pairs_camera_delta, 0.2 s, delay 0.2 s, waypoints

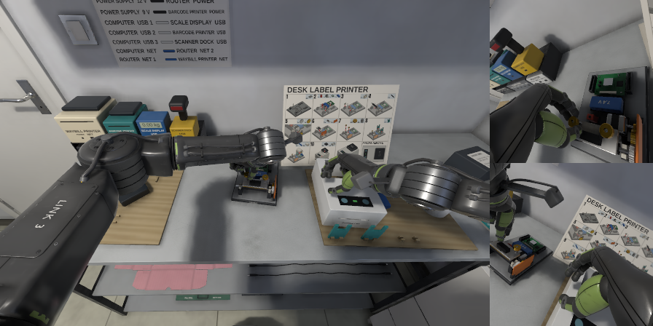R 228 51 541, -26 52 81, -8 -85 52, 29, tips 15 25 125, 23 69 125, 6 69 125, -10 40 66, -22 39 59. L 9 35 644, -2 71 70, 52 61 -60, 14, tips 16 -35 125, 24 -63 125, 6 -64 125, -10 -40 66, -21 -39 60. Base. Head 0 43. Camera 1382, 0 -73 -69

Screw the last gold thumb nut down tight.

R: position x=+0 y=+0 z=+1 rotation rx=+0.0 ry=-0.3 rz=-0.4 thumb thumb_x=+0 thumb_y=+0 thumb_z=+0 index index_x=+0 index_y=+0 index_z=+0 middle middle_x=+0 middle_y=-1 middle_z=+0 ring ring_x=+0 ring_y=+0 ring_z=-1 little little_x=+0 little_y=+0 little_z=+0 | L: position x=+0 y=+0 z=+1 rotation rx=+0.0 ry=+20.3 rz=+18.6 grip=-14 thumb thumb_x=+0 thumb_y=-12 thumb_z=-4 index index_x=-1 index_y=+5 index_z=-1 middle middle_x=+0 middle_y=+10 middle_z=-3 ring ring_x=+0 ring_y=+0 ring_z=-3 little little_x=+1 little_y=+0 little_z=-2 | base forward=+0 left=-1 turn_left=+0.0 | head pan=+0.0 tilt=+0.3
